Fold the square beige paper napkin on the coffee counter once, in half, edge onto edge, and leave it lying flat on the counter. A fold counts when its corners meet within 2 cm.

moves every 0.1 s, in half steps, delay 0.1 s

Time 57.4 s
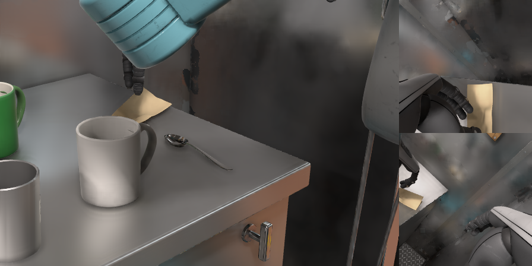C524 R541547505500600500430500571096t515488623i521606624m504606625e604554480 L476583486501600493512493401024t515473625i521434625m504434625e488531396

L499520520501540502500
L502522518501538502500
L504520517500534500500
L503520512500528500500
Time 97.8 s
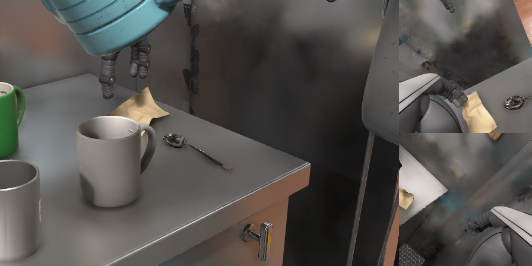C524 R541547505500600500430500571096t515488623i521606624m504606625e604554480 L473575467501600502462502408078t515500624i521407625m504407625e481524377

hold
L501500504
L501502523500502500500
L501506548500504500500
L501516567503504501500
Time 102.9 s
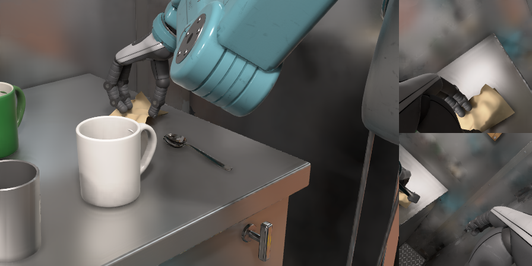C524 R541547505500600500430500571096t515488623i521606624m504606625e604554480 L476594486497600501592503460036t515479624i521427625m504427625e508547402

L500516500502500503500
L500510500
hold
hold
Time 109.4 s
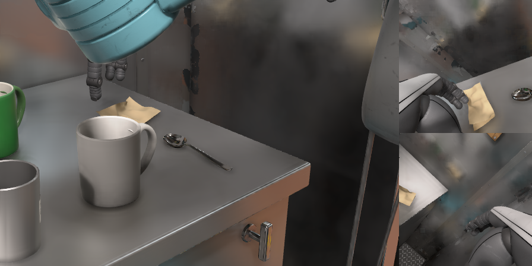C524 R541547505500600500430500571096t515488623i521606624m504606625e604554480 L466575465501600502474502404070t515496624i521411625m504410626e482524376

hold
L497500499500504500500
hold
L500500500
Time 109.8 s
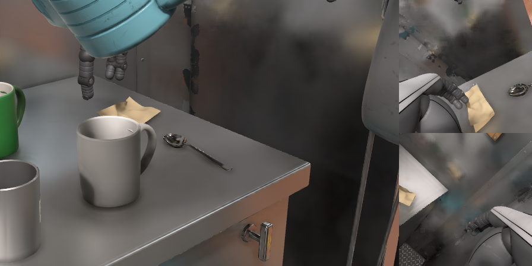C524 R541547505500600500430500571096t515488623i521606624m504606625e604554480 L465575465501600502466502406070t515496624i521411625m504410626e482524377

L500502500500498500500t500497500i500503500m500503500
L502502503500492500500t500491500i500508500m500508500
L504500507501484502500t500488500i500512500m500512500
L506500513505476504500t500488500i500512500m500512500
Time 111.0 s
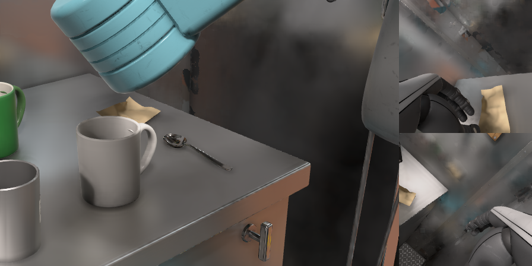C524 R541547505500600500430500571096t515488623i521606624m504606625e604554480 L470576474491599512521514403013t515468624i521440625m504439624e487532373

L508504519508464504500t501489497i500506498m500502499
L508506519508464504500t500501500i500499500m500499500
L509506521508464504500t500496499i500502499m500502499
L511508519508464504500t499505502i500496502m500499501
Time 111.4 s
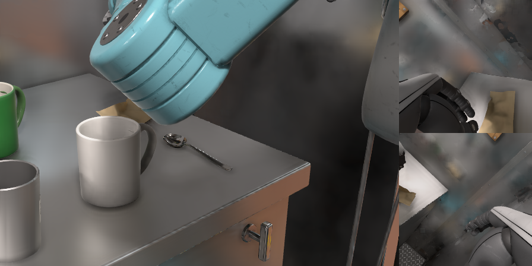C524 R541547505500600500430500571096t515488623i521606624m504606625e604554480 L471577478485598515545520413009t516465623i521442624m504439624e495541377

L508508519508464504500t500499500i500500501
L508512519508466504500t501494498i500504499m500502499
L508512519508466504500t500502501i500499500m500499500
L507514517508464504500
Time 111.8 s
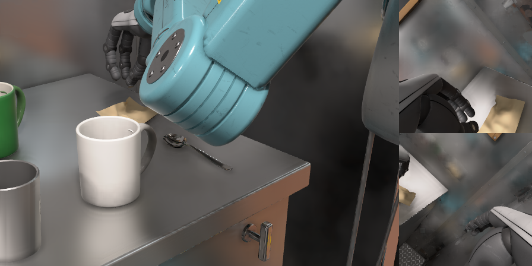C524 R541547505500600500430500571096t515488623i521606624m504606625e604554480 L473579482478596516565526428005t516462622i521443624m504440624e504548384

L506514516508464504500
L506516516508464504500m500500501
L506516516508464504500e537514540
L504518514508466504500e526504538
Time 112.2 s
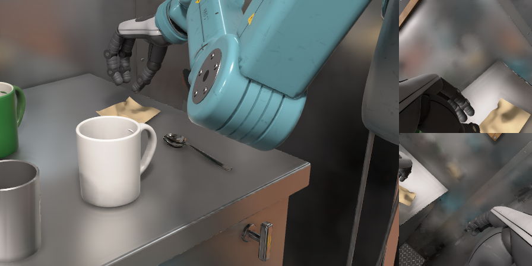C524 R541547505500600500430500571096t515488623i521606624m504606625e604554480 L474582486472595515580532450013t515467624i521440625m504439625e514553393

L502522511508468504500e514498536
L499530510505478504500e512498528
L498540508502488503500e511502519
L499540506
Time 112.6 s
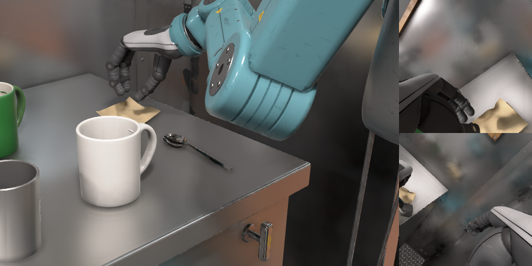C524 R541547505500600500430500571096t515488623i521606624m504606625e604554480 L474589488467593513587536465013t515467624i521440625m504439626e517553399

L498536501
L498530501
L498522501
L501514502
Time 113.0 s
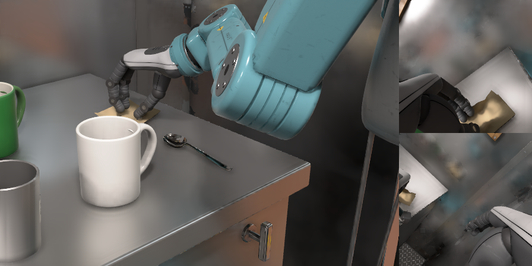C524 R541547505500600500430500571096t515488623i521606624m504606625e604554480 L473595488467593513587536466013t515467624i521440625m504439626e518553400

L500510500
L500506500
hold
hold
L492502503494500484500t500506500i500494500m500495500
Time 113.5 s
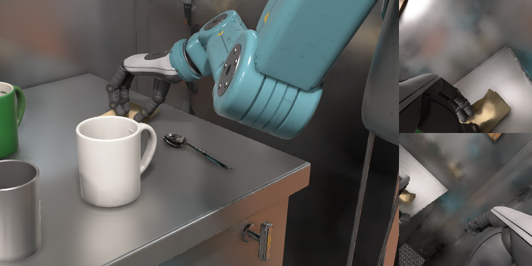C524 R541547505500600500429500571096t515488623i521606624m504606625e604554480 L473596488467593513587536465013t515467624i521440625m504439626e518553400

L484502506487500470500t500508500m500494500
L483504507486500464500t500509500
L491504504487500466500t500507500
L497504502491500475500t500506500
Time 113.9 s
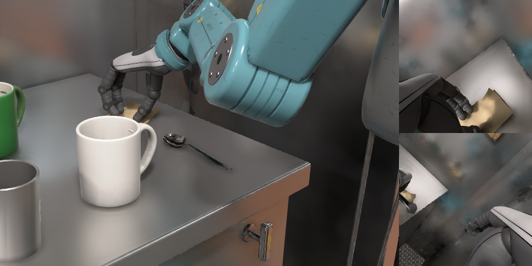C524 R541547505500600500429500571096t515488623i521606624m504606625e604554480 L471597489486599506592515464023t515472624i521434625m504434625e514549405

L498502501494500484500t500505501
Lt500503501
L500500500499500498500t500498500i500501500m500501500
Lt501492499i500504499m500503499
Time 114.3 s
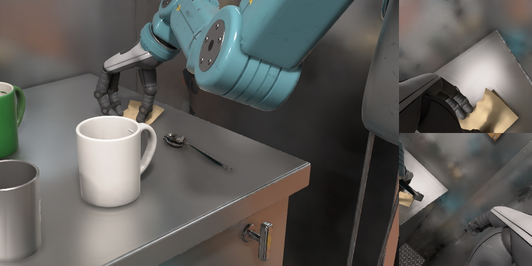C524 R541547505500600500430500571096t515488623i521606624m504606625e604554480 L472597489496600502593504463028t515477624i521434625m504433625e513548407

Lt501488498i500506499m500504499
hold
Lt500493498i500504499m500503499
Lt500496499
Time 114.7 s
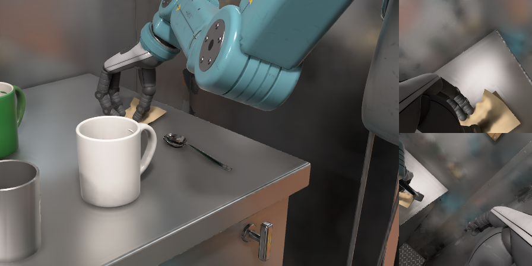C524 R541547505500600500430500571096t515488623i521606624m504606625e604554480 L472597489496600502593504463016t516468623i521438625m504437625e513548407

Lt500499500i500502500m500501500
Lt500501500i500501500
Lt500501501m500500501
hold
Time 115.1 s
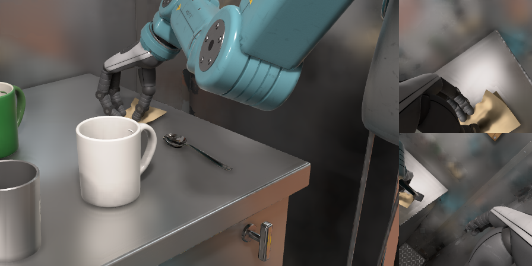C524 R541547505500600500430500571096t515488623i521606624m504606625e604554480 L472597489496600502593504463015t515468623i521438625m504438624e513548407

Lt500501500i500500501
hold
L500500500501500502500
L503500498504500509500t500500501i500499500m500499500
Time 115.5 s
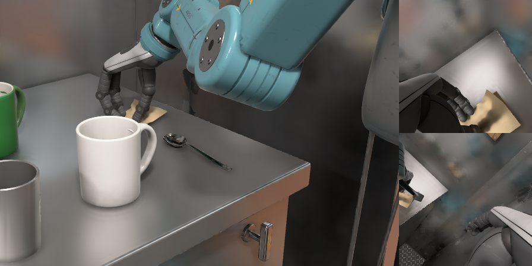C524 R541547505500600500430500571096t515488623i521606624m504606625e604554480 L472597489496600502593504463016t515470623i521438626m504438625e513548407

L508498497507500517500t500500501m500498500
L509498499508500519500i500498500
L507498500506500516500t500501500
L504500499503500508500
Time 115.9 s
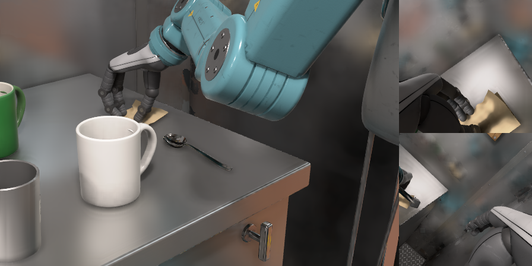C524 R541547505500600500429500571096t515488623i521606624m504606625e604554480 L473597489485599506592516464018t515469624i521437625m504437625e516551404

L502502499500500500500
L498502501496500491500
L497502502493500483500
L497504502493500478500
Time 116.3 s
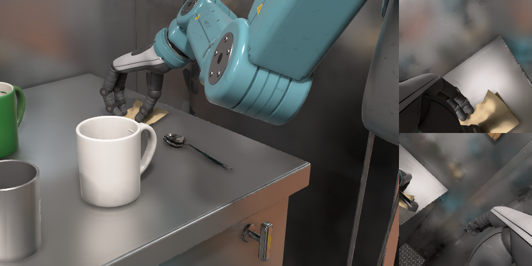C524 R541547505500600500429500571096t515488623i521606624m504606625e604554480 L473597489487599505592514463018t515470624i521436626m504437625e515550405

L496504501492500481500
L498502501t500501501
L500500500498500497500
hold
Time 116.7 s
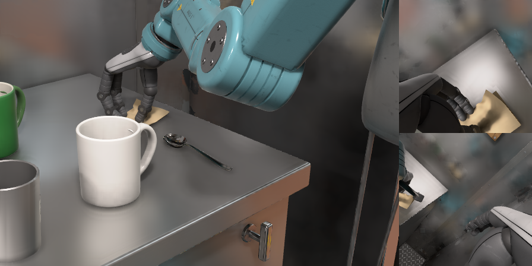C524 R541547505500600500429500571096t515488623i521606624m504606625e604554480 L473597489498600501593502463018t515470624i521436626m504437625e514548408

Lt500501500
L500502500500502500500
L502502503500510500500t500501500
L503502505500518500500e487496487
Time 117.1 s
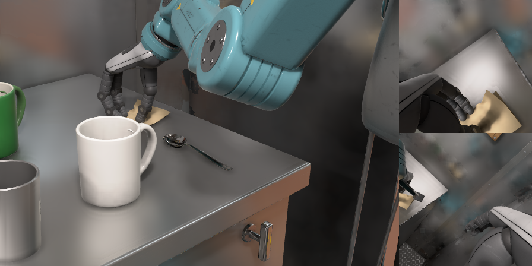C524 R541547505500600500429500571096t515488623i521606624m504606625e604554480 L473597489498600501592502460019t515470624i521436626m504437625e514548407

L507502507500528500500
L511502509500534500500
L512500511500538500500
L513500513502538499500
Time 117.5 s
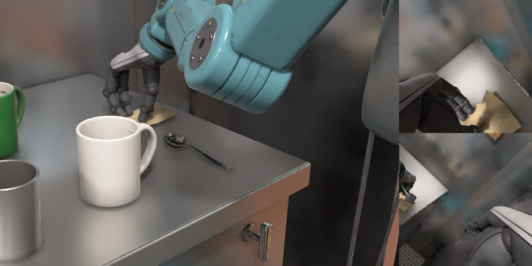C524 R541547505500600500429500571096t515488623i521606624m504606625e604554480 L475597491498600501580502440019t515470624i521436626m504437625e510548404

L512500511502538499500
L512500511500538500500
L513500508500536500500
L513502508502536499500
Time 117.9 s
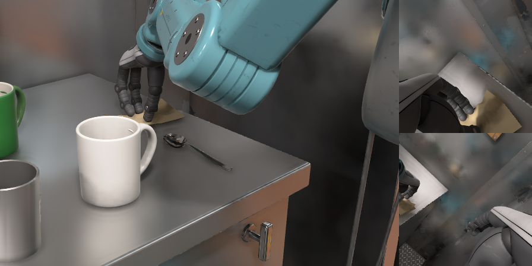C524 R541547505500600500429500571096t515488623i521606624m504606625e604554480 L478597493498600501561502421019t515470625i521436626m504437625e506546401

L514502507502538499500
L514500507500538500500
L516500506500536500500
L517502508500536500500
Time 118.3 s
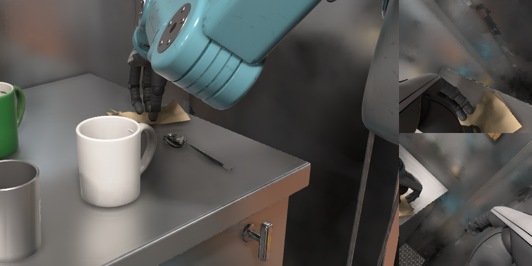C524 R541547505500600500429500571096t515488623i521606624m504606625e604554480 L481597495499600502537502407019t515470625i521436626m504437625e502544400

L516500506500538500500
L518500505502538499500t501500500
L517500503502538499500
L517502503500538500500
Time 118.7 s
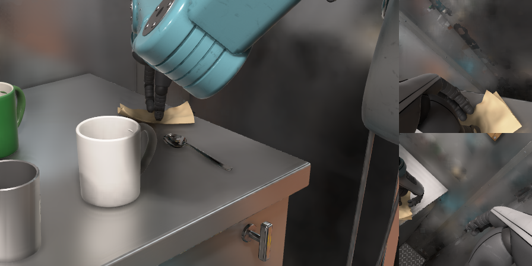C524 R541547505500600500430500571096t515488623i521606624m504606625e604554480 L485597496500600503510503401019t515470625i521436626m504437625e498541400

L518502502500536500500
L521500503499536498500
L520500501499538498500
L520500501500538500500
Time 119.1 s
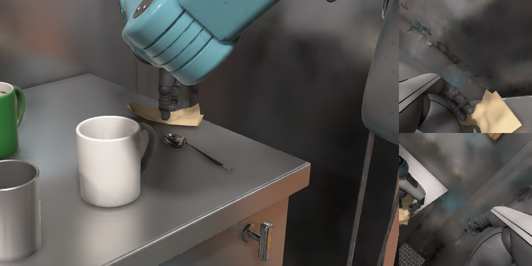C524 R541547505500600500429500571096t515488623i521606624m504606625e604554480 L489597496501600502483502401019t515470625i521436626m504437625e496538403

L519500499500538500500
L519500499500538500500
L519502499500538500500
L521500498500538500500
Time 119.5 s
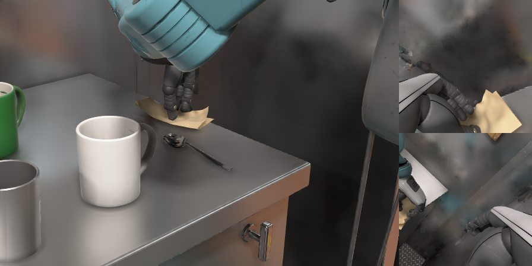C524 R541547505500600500430500571096t515488623i521606624m504606625e604554480 L493597496501600502457502410019t515470625i521436626m504437625e496536407

L519500497500538500500
L521500498500534500500t499500500
L522502507500520500500
L524502515
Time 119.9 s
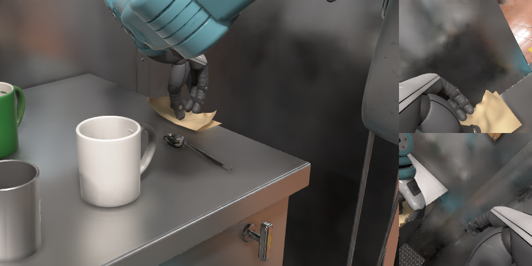C524 R541547505500600500430500571096t515488623i521606624m504606625e604554480 L497597496502600502438503422019t515470625i521436626m504437625e498534412

L527500518
L526500517t501500500
L517500511
L505502504
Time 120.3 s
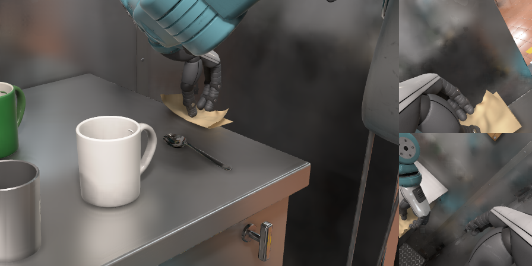C524 R541547505500600500429500571096t515488623i521606624m504606625e604554480 L502597500501600502437502422019t515470625i521436626m504437625e500534415

hold
hold
L496500498500502500500
L494500494500504500500
L493500493500504500500
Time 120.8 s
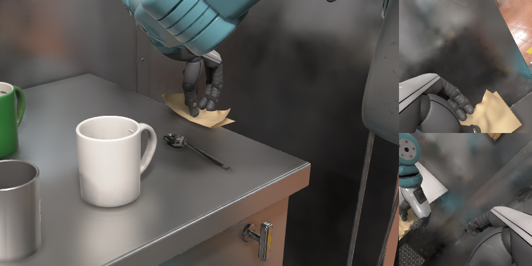C524 R541547505500600500430500571096t515488623i521606624m504606625e604554480 L502597499501600502437502423019t515470624i521436626m504437625e499534415

L494502492498504501500
L501504497491504511500e494488509
L504506502483506521500
L506506506480506528500t499500500
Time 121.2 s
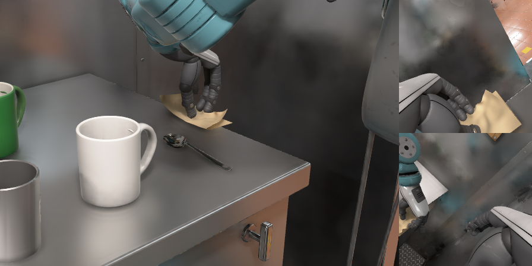C524 R541547505500600500430500571096t515488623i521606624m504606625e604554480 L501598498496600497434496425018t515470624i521436626m504437625e499532417

L508508504480504528500
L507508503480504528500
L505508504480504528500
L505506504482502527500t500501500
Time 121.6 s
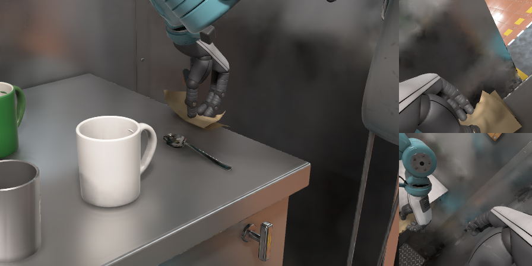C524 R541547505500600500430500571096t515488623i521606624m504606625e604554480 L501599498476596483435471430018t514470624i521436626m504437625e502529424

L504506502485502524500
L501504502491502516500t501501500
L500502500
hold
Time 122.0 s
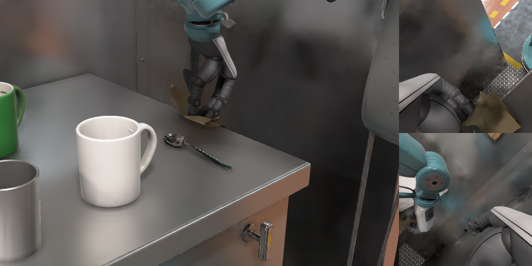C524 R541547505500600500430500571096t515488623i521606624m504606625e604554480 L502600499462589475439456434019t515470624i521436626m504437625e505527428

hold
L499498498508498487500i499501499
L496496498515498476500
L492494496519498471500
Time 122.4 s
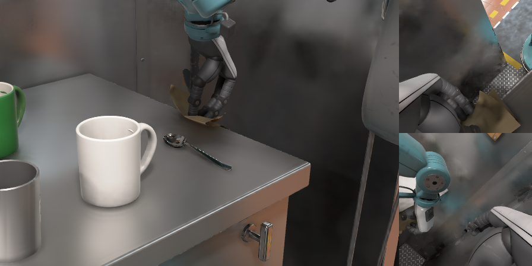C524 R541547505500600500429500571096t515488623i521606624m504606625e604554480 L502599499468592478438462432019t515470624i521436625m504437625e502528425

L492494496520496472500
L495494496520496472500
L495494496520496472500i501500500
L492494496518494473500
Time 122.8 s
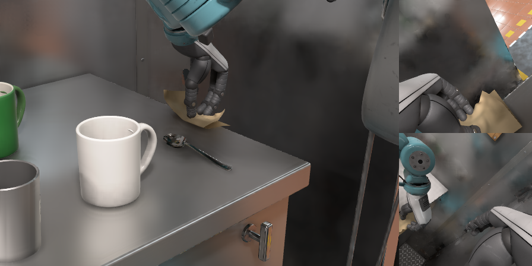C524 R541547505500600500429500571096t515488623i521606624m504606625e604554480 L501598498488599492434486427019t515471624i520437625m504437625e499532418

L491496494518494476500
L495498496512498485500
hold
hold
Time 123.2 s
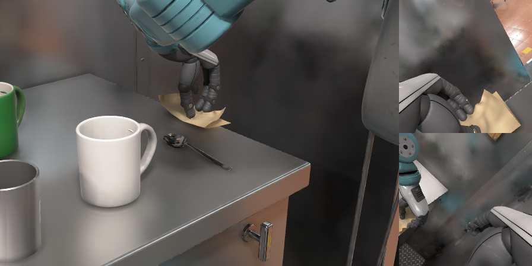C524 R541547505500600500429500571096t515488623i521606624m504606625e604554480 L500597498502600502435503424019t515470624i521437625m504437625e499534414

hold
L500486500
L500472500
L496456498500498500500
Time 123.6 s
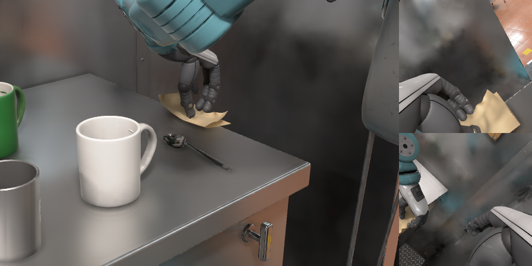C524 R541547505500600500429500571096t515488623i521606624m504606625e604554480 L500596498502600502435502424019t515471624i521437625m504437625e497533413

L493444493500496500500e471484478
L481436482500494500500
L468436471500492500500
L453446459500490500500
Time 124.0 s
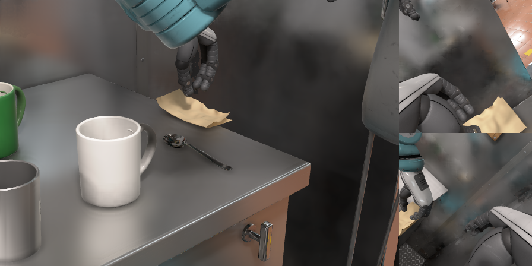C524 R541547505500600500429500571096t515488623i521606624m504606625e604554480 L498584495501600502437502422019t515471624i521437625m504437625e491530407

L449458452500488500500
L465476466
L487492487499496498500
hold
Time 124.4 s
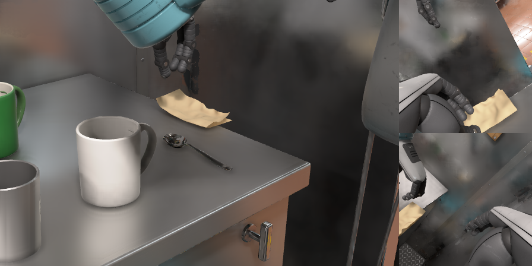C524 R541547505500600500430500571096t515488623i521606624m504606625e604554480 L489576487501600502442502418019t515471624i521437625m504437625e487528399

hold
hold
hold
L501502502502492499500t500506500i500493500m500493500
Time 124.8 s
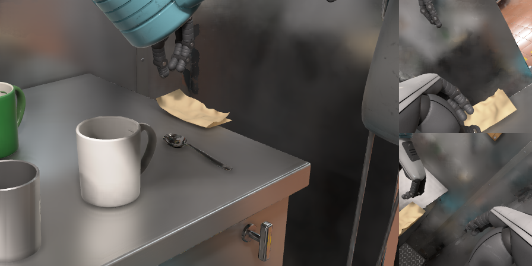C524 R541547505500600500429500571096t515488623i521606624m504606625e604554480 L489576488502600502443502418019t515471624i521437625m504437625e487528399

L502504503501482497500t500512500i500487500m500487500
L502506503501474494500t500516500i500483500m500484500
L504506502500468493500t500518500i500483500m500482500
L504508502500466493500t500518500i500483500m500482500
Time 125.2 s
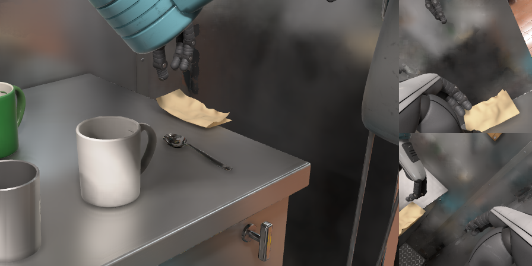C524 R541547505500600500429500571096t515488623i521606624m504606625e604554480 L490577488504600503455504411046t515483624i521422625m504422625e487530396

L503508505501466494500t500518500i500484501m500483500
L503508505503466493500i500488500
L505508504502464492500m500494500
L505508504500464493500
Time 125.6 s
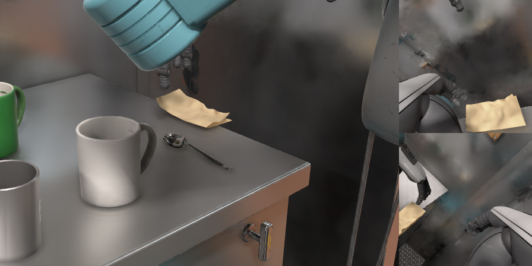C524 R541547505500600500429500571096t515488623i521606624m504606625e604554480 L491579489508600505479507402085t515503624i521403625m504403625e489534393

L503508505500466493500
L503506505501466494500
L505508504500464493500
L505508504500464493500
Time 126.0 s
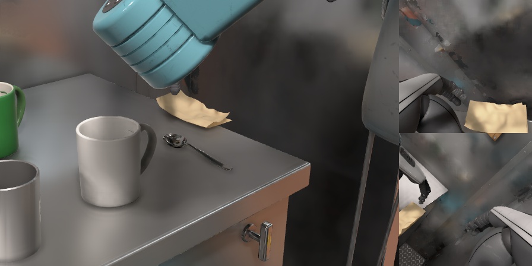C524 R541547505500600500430500571096t515488623i521606624m504606625e604554480 L492580490512599508505507400087t515504624i521402625m504402625e492537391

L505508504500466493500
L505508504501466494500
L503508505501464494500
L505508504500464493500
